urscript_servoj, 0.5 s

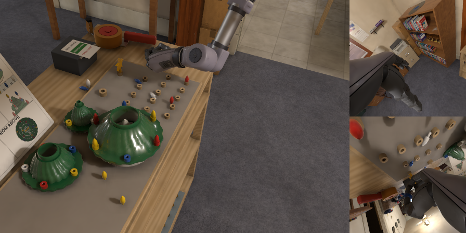R joints -46 10 81 -69 -68 21, -4 -514 973, -47 -88 -3, 71 -36 -61, 2, tips 15 33 108, 22 56 110, 5 45 65, -12 42 57, -28 40 52. L joints -5 128 127 86 -36 55, 488 386 1466, 0 0 -100, -100 0 0, 96, tips 15 12 123, 26 -105 124, 5 -106 125, -16 -106 122, -40 -102 103. Torso joints 802. Base. Camera 744 80 1614, -60 -38 -71, -59 80 7
servoj([-0.8041, 0.1769, 1.4185, -1.1978, -1.1895, 0.3723]) # right
rq_move(249) # right
set_thumb([0.015, 0.033, 0.108]) # right
set_index([0.022, 0.056, 0.110]) # right
set_middle([0.005, 0.045, 0.065]) # right
set_ring([-0.012, 0.042, 0.057]) # right
set_little([-0.028, 0.040, 0.052]) # right
servoj([-0.0885, 2.2406, 2.2224, 1.5005, -0.6222, 0.9533]) # left
rq_move(0) # left
set_thumb([0.015, 0.012, 0.123]) # left
set_index([0.026, -0.105, 0.124]) # left
set_middle([0.005, -0.106, 0.125]) # left
set_ring([-0.016, -0.106, 0.122]) # left
set_little([-0.040, -0.102, 0.103]) # left
set_torso([0.802])
set_base([0.000, 0.000, 0.0000])

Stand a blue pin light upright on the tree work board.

servoj([-0.9156, 0.1098, 1.4461, -1.5035, -1.0777, 0.8975]) # right
rq_move(255) # right
set_thumb([0.016, 0.037, 0.107]) # right
set_index([0.022, 0.051, 0.108]) # right
set_ring([-0.012, 0.042, 0.058]) # right
set_little([-0.027, 0.040, 0.052]) # right
set_base([0.000, 0.000, -0.0001])
